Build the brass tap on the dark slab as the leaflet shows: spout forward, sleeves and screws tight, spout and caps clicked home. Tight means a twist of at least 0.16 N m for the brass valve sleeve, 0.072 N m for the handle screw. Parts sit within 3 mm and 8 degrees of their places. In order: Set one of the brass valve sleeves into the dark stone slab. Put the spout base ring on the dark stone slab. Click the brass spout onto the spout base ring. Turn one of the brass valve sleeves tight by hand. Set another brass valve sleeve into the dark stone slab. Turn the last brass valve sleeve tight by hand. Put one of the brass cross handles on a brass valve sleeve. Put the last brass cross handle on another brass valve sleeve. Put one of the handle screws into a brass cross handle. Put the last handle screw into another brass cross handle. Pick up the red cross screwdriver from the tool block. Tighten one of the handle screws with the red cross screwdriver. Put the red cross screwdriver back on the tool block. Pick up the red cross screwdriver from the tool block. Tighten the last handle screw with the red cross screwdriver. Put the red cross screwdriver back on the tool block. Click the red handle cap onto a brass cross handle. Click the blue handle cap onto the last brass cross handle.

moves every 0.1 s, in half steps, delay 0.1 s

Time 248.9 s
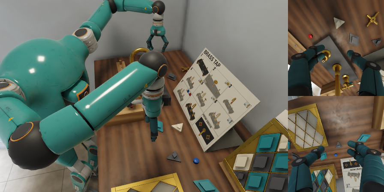C540 R502616347500600500495500600059t500461646i512537646m488537646e443574304 L518626510500600501592500461057t500538645i512463646m488463646e450571542

L491500505 B500501496
B500501497
L498500501
hold
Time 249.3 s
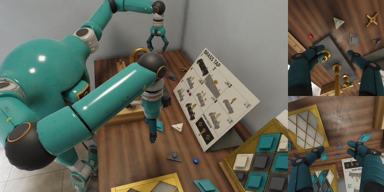C540 R502616346500600500496500600059t500461646i512537646m488537646e442574304 L518626510500600501592500460057t500538645i512463646m488463646e450571542

hold
hold
L514500501500498500500
L533504501500496500500
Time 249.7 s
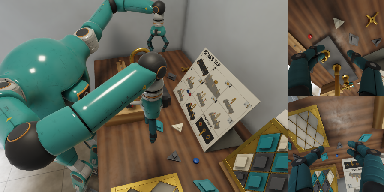C540 R502616346500600500496500600059t500461646i512537646m488537646e443574304 L518626510500600500592500461057t500538645i512463646m488463646e451571542

L549508501500492500500
L560512504500490500500t500499500i500501500m500500501
L570518505500490500500
L576524506500490500500
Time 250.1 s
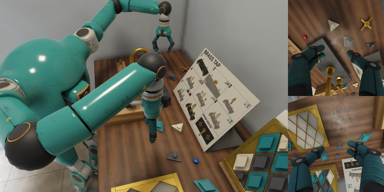C540 R502616346500600500496500600059t500461646i512537646m488537646e443574304 L530628511500600500594500466057t500537645i512464646m488463647e462571537

L572532508500488500500m500501500
L569534510502488499500
L566536510501488497500t500499500
L562538510501488497500
